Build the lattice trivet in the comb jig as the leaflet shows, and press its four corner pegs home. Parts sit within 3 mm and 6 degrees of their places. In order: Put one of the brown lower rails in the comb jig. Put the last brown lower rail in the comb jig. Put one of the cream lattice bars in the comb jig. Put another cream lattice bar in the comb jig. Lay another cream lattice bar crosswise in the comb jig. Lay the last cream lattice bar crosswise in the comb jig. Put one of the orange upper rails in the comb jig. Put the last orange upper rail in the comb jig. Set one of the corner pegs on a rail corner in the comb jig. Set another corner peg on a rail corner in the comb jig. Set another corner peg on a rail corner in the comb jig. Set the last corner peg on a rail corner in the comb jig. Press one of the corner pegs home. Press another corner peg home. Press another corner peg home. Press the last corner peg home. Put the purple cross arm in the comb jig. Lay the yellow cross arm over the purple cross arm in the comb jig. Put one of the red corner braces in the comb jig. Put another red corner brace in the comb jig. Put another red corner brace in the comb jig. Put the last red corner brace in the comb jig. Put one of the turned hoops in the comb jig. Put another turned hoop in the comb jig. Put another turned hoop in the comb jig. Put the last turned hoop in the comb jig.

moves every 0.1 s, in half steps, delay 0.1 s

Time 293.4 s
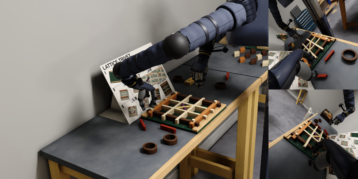C523 R578695712498600496446495416024t515527624i524567625m506566626r490540566l479540559e636637800 L507687640503600502417503444026t514473625i524433626m506433626r490460566l479461559e533603583

R541500557502532501500 L492510508500512500500
R541502557502532501500 L492510508501514498500
R542502557499532502500 L491510510501514498500
R544500558499532502500 L492508508500512500500
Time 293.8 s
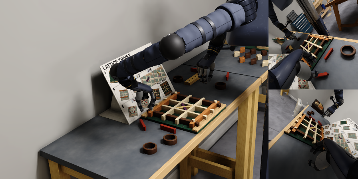C523 R588695727496600497425495434024t515527624i524567625m506566626r490540566l479540559e653626805 L505690642504600502411505454026t514473625i524433626m506433626r490460566l479461559e531605589

R544500558500532500500 L494508509500512500500
R543502555500534500500 L494510509501514498500
R543504555502534501500 L492510508501514498500
R544502558502532501500 L489510509500512500500
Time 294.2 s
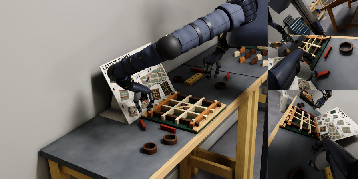C523 R598695740495600497411494456024t515527624i524567625m506566626r490540566l479540559e665612808 L503692644506600502407506463026t514473625i524433626m506433626r490460566l479461559e528607595

R544502558500532500500 L490510508500512500500
R542502557500534500500e484440521 L492512508500512500500
R542502557500534500500e462444527 L494512509500512500500
R542500557500532500500e456450523 L494512507501510498500e494502523
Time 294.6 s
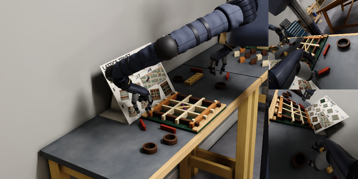C523 R607695753494600499402494479024t515527624i524567625m506566626r490540566l479540559e666598811 L501694646506600501404506472026t514473625i524433626m506433626r490460566l479461559e526609601

R542498557500532500500e460458518 L495510505501506498500
R542498557500534500500e469466514 L495510503500504500500
R544500558500534500500e477474508 L499514502500504500500e502502509
R544500558502534501500 L499514502e500512508
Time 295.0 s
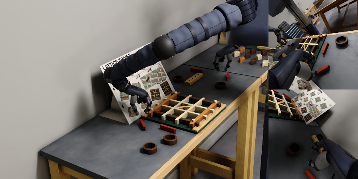C523 R616695765494600499400494504024t515527624i524567625m506566626r490540566l479540559e657588815 L500697647507600501403507477026t514473625i524433626m506433626r490460566l479461559e525610606

R542498557502534501500 L498512499500502500500
R538504550500528500500 L498512499
R530512541500522500500 L500516500
R520520526501514498500 L502516501
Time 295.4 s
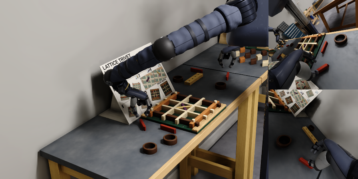C523 R625696777493600501404493526024t515527624i524567625m506566626r490540566l479540559e654584816 L500700647507600501403507478026t514473625i524433626m506433626r490460566l479461559e525612607

R510528509501508498500 L502512501
R503528503 L500510500
R502524501 L500510500
R500518500 L500508500
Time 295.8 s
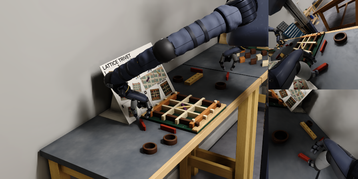C523 R627701780493600502405493532024t515527624i524567625m506566626r490540566l479540559e657588815 L500703647507600501403507478026t514473625i524433626m506433626r490460566l479461559e525614609

R498512499
L500502500
R500502500 L500502500
hold
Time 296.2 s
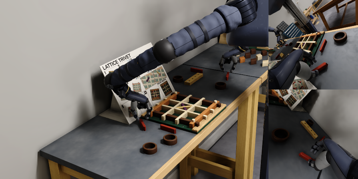C523 R627704780494600502405493531024t515527624i524567625m506566626r490540566l479540559e660590814 L500704648507600501403507478026t514473625i524433626m506433626r490460566l479461559e526615610

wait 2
R500502500 L501502498
R500506500 L501508498
R498514499502500501500 L502514499500498500500
R498518499 L502518501
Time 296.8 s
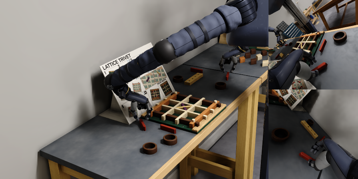C523 R627704780494600502405493531024t515527624i524567625m506566626r490540566l479540559e660591814 L500704647507600501403507478026t514473625i524433626m506433626r490460566l479461559e526616610

R501518498 L502518501
R502516499 L501518498
R502514501 L500514500
R500512500 L500512500
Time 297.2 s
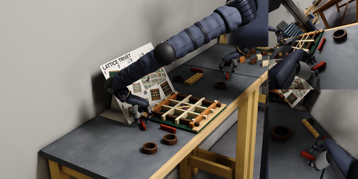C523 R627708780493600503405493531024t515527624i524567625m506566626r490540566l479540559e663595813 L500708647507600502403507477026t514473625i524433626m506433626r490460566l479461559e526618612

R500508500 L500510500
R500504500
R500502500 L500502500
R500502500
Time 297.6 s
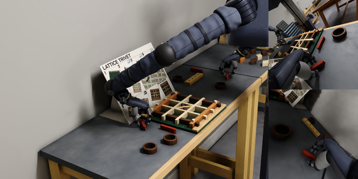C523 R627710780493600502405493531024t515527624i524567625m506566626r490540566l479540559e665596812 L500710647507600502403507477026t514473625i524433626m506433626r490460566l479461559e527620614

hold
hold
Rt500504500i500496500m500495500 Lt501494500i500505500m500505500
Rt500510500i500495500m500494500 Lt501493500i500506500m500506500
Rt500504500i500495500 Li500506500m500506500
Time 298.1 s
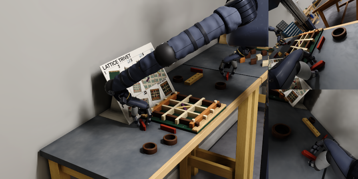C523 R627711780493600503405493531023t515528624i524566625m506566626r490540566l479540559e665597812 L500711647507600502403507478024t515473625i524434626m506434626r490460566l479461559e527620614

Rt500504500i500494500m500494500 Lt500494500i500506500m500506500
Rt500503500i500495500 Lt500495498i499503499m500503499
Rt501504499i500498499m500498499 Lt501485495i498508497m500507496r500500498l500500498
Rt502516495i499494497m500493496r500500498l500500498 Lt501484494i498508497m500507496r500500497
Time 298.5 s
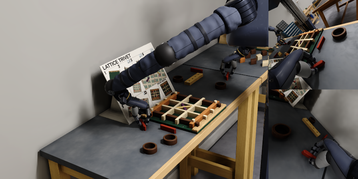C523 R627711780493600503405493531010t515534624i524559626m506559626r490540566l479540559e665597812 L500711647507600502403507478010t515466625i524441626m506441626r490460566l479461559e527620614

Rt503525489i498489495m499489493r500500497 Lt501483494i499509497m500508496l501500497
Rt502522491i498489496l500500497 Lt502479492i498511496m499510496r500500497
Ri498489496m499489495r500500497 Lr500500497l501499498
Rt502522491i498488496r500500497l501500498 Ll500499498
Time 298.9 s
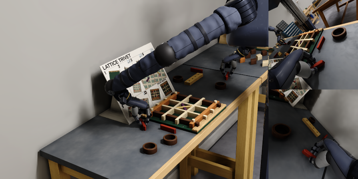C523 R627711780493600503405493531006t516537623i524559625m506558624r490540563l479540557e665597812 L500711647507600502403507477007t515464624i524442625m507442625r490460563l479461556e527620614

Rl501501498 Lt502480493i499510497m500509496r500500497l500500498
Rt502521491i498489496r500500497l500501498 Lt502481493i499509497m500508496l500500498
Rt501519492i498490496m499490495l500500498 Lt502483494m500508497r500499497l500499498
R500496500t501518493i498491497m499491496r500501497l500500498 L500498500t501485494i499508497m499507497l500499498
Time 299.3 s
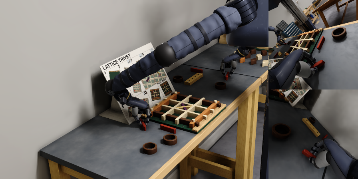C523 R627711780493600503405493531006t515537624i523558625m506558625r490540560l479540555e665597812 L500711647507600502403507477007t515464624i524442625m507442625r490460559l479460554e527620614

R500490500t501517494i499491497l500500498 L500496500t501486495i499507497r500499498l500499498
R500484500m500491496r500501498l500501498 L500492500t501487496i499506498m499506497r500499498
R501478498r500501498 L500488500t501487496l500499499
R499470498 L501486498r499499499
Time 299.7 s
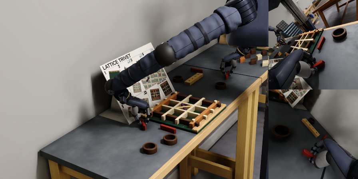C523 R627708780493600503405493531007t515536624i523558625m505558625r490541558l479541552e664595813 L500710647507600502403507478007t515464624i524442625m506442625r490459557l479459551e527619613

R499462496t501516494i499492497m500492496r499501499l500501499 L501484498r499498499
R498456493i499493497r499502499 L500484500
R494452490499498502500t501515495m500492497 L500482500
R487458478499496502500 L502478501e495480488
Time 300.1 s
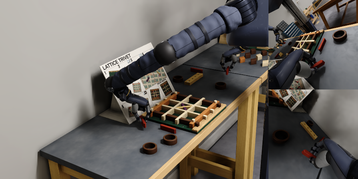C523 R626700779494600503405493531007t515536624i524558625m506558625r490542556l478542551e658588815 L500706647507600502403507478008t515464624i524442625m506442625r490457556l478458551e526617610

R481470462500494500500 L503476503
R472486445500492500500t501516494m499492496 L503474503
R465496430500490500500 L503472503
R463498424500490500500 L505470504
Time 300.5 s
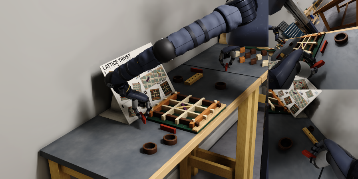C523 R622694771493600502404493527007t515536624i524558625m507558625r490543556l478542551e657587815 L501701648507600501403507477008t515464624i524442625m506442625r490457556l478458551e526613607

R461498423500490500500 L507472504
R459498423500488500500 L512478509
R459498423500488500500 L514484516
R460500425499488502500 L519488522500502500500
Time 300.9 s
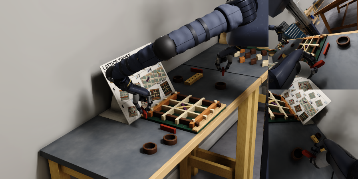C523 R615693756493600502402493521007t515536624i524558625m506558625r490543556l478542551e668602810 L502696649507600501403507478008t515464624i524442625m506442625r490457556l478458551e525610604

R461500423499488502500 L526492526500504500500
R463500424500488500500 L529498529501504498500e497494503
R463498424498488499500t502517494e503586445 L533500530e498496508
R460498425498488499500e493584442 L533500532500502500500
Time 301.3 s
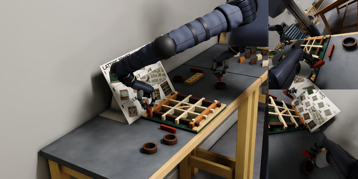C523 R605693736493600501401493511007t515536624i524558625m506558625r490543556l478542551e676622798 L508694655507600501402507480008t515464624i524442625m506442625r490457556l478458551e525609604

R458498424500488500500e486584436 L532500534500504500500
R461500423500488500500e481580433 L532500534501504498500
R460500425500488500500e473574432 L533498532
R460500425500490500500e467570431 L535500532500502500500
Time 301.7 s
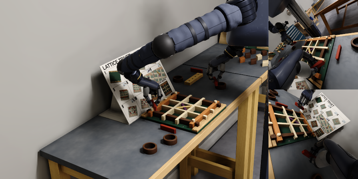C523 R597693721493600501400493503007t515536624i524558625m506558625r490543556l478542551e673641784 L514694661507600501402507482008t515464624i524442625m506442625r490457556l478458551e525609606

R461500423500490500500 L532500534500504500500
R460500425498488501500 L527500530501504498500
R460498425498488499500 L524502525
R461498423500490500500 L519506520500502500500
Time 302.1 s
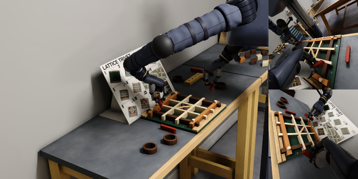C523 R587693702493600500401493493007t515536624i524558625m506558625r490543556l478542551e665655768 L522694669508600501402508484008t515464624i524442625m506442625r490457556l478458551e524610609

R461500423500490500500e449538434 L515510514
R465502430500490500500 L509512506
R470506442500490500500 L501514502
R481514462 L500516500
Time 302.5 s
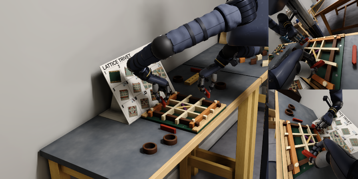C523 R580693687493600500401493486007t515536624i524558625m506558625r490543556l478542551e655663752 L525695672508600501401508485008t515464624i524442625m506442625r490457556l478458551e524612611

R490522483498498501500 L502516501t501488496m500505498
R499522496 L502514501
R502520501 L500510500
R502516501 L500506500
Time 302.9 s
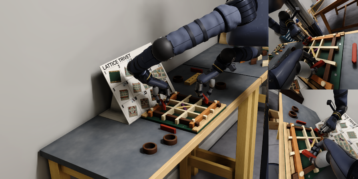C523 R576697680493600499402493482007t515536624i524558625m506558625r490543556l478542551e652665749 L525699673508600501401508485008t515464624i524442625m506442625r490457556l478458551e525614612

R500510500 L500504500
R500504500
L500502500
hold
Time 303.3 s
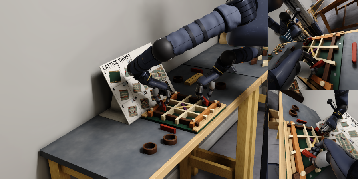C523 R576700680493600499402493482007t515536624i524558625m506558625r490543556l478542551e652665749 L525700673508600501401508485008t515464624i524442625m506442625r490457556l478458551e525614612

hold
R500500500
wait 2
R500500500501502498500 L502500499499500502500
R500500500504504495500
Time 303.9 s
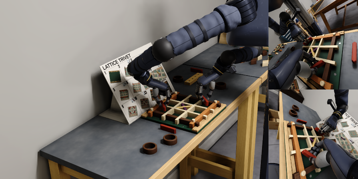C523 R576700680493600499402493482007t515536624i524558625m506558625r490543556l478542551e652665749 L525700673508600501401508485008t515464624i524442625m506442625r490457556l478458551e525615612

R501500498504504495500 L502500499499502502500
L502500499499502502500
R500502500 L502502499499500502500
R500504500
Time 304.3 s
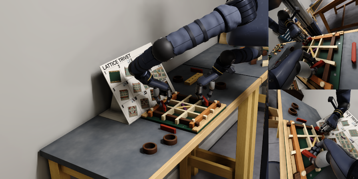C523 R576700680496600501401496485007t515536624i524558625m506558625r490543556l478542551e652665747 L526701672506600500401506486008t515464624i524442625m506442625r490457556l478458551e525614612

R500504500 L500502500
R500502500 L500502500
hold
hold
hold
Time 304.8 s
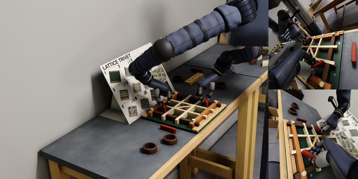C523 R576701680496600501401496484007t515536624i524558625m506558625r490543556l478542551e652665747 L526701672506600500401506486008t515464624i524442625m506442625r490457556l478458551e525614612

R500500500501502498500
L499500502
R501500498502500501500
hold
R500502500500500500500 L502502501
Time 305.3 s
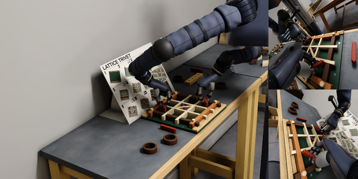C523 R576701680496600502401496485007t515536624i524558625m506558625r490543556l478542551e652665746 L526701672506600500401506486008t515464624i524442625m506442625r490457556l478458551e525615612

R500504500 L502504501
R499506502 L500504500
R499506502 L500504500
R500504500 L500506500
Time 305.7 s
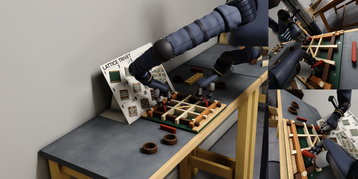C523 R576702680496600501401496485007t515536624i524558625m506558625r490543556l478542551e652665746 L526702672506600500401506486008t515464624i524442625m506442625r490457556l478458551e525615612

R500504500
R502504501 L499504502
R502504501
R500504500 L500502500
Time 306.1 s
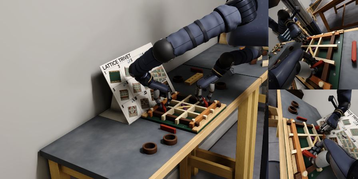C523 R576703680496600502401496485007t515536624i524558625m506558625r490543556l478542551e652665746 L526703672506600500401506486008t515464624i524442625m506442625r490457556l478458551e525616613

hold
hold
Rt502517493i498493498
hold
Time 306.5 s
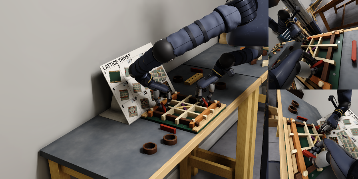C523 R576703680496600502401497485007t515536624i524558625m506558625r490543556l478542551e652665746 L526703672506600500401506486008t515464624i524442625m506442625r490457556l478458551e525616613

hold
R500502500 L502502501
R500504500t502518493i499492497m499491496 L502504501
R502506501 L500506500
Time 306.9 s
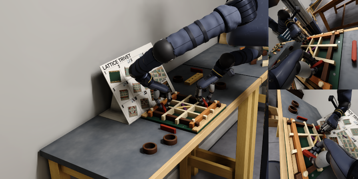C523 R576704680496600501401496485006t515537623i523559625m506559625r490543556l478542551e652665746 L526704672506600500401506486008t515464624i524442625m506442625r490457556l478458551e525616613

R502506501 L500506500
R500506500 L500506500
R500506500t502519493i498491497m500490496 L500506500
R500506500e495502505 L502506501
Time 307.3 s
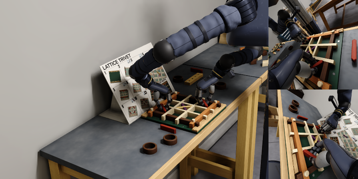C523 R576705680496600502401496485006t515537623i524559625m506559625r490543556l478542551e652665747 L526705672506600500401506486008t515464624i524442625m506442625r490457556l478458551e526617613

R502506501 L500506500e497496503
R500506500t502518493 L500506500
R500504500
Rt502516494i499492498m499491496 L500502500
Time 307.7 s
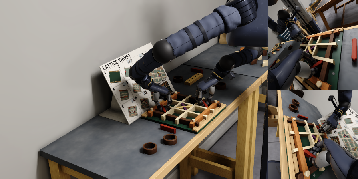C523 R576706680496600502401497485006t515537624i523559625m507558625r490543556l478542551e651665747 L526706673506600500401506486008t515464624i524442625m506442625r490457556l478458551e525617614

Ri499493498
Rt502515494m499492496
hold
Rt502514495
Ri499494498
Rt501511496i499495498m500494497 Lt501491497i499504498m500504498
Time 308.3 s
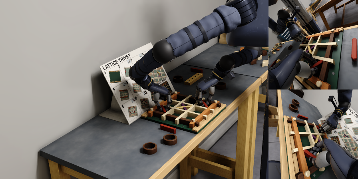C523 R576706680496600501401496485007t515537624i523559625m506559625r490543556l478542551e651665747 L526707673506600500401506486008t515464624i524442625m506442625r490457556l478458551e525617614

Rt500504499i500498499m500498499 Lt500497499i500501499m500501499
Rt500499500i500501500m500501500 Lt500501500i500499500m500499500
Rt500498500i500502500m500502500 Lt500502500i500498500m500498500
Rt500497500i500503500m500503500 Lt500503500i500497500m500497500
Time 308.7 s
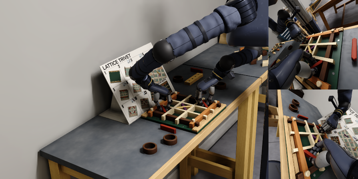C523 R576706680496600501401496485008t515536624i523559625m507559625r490543556l478542551e651665747 L526706673506600500401506486009t515465624i524441625m506441625r490457556l478458551e525617614

Rt500497500i500503500m500503500 Lt500503500i500496500m500496500
Rt500498500m500503500 Lt500503500i500497500m500497500r500501501l500500501
Rt500498500r500499502l500499501 Lr500502504l500502504
Rt500498500i500501500r500498506l501498505 Lr500501503l500501503
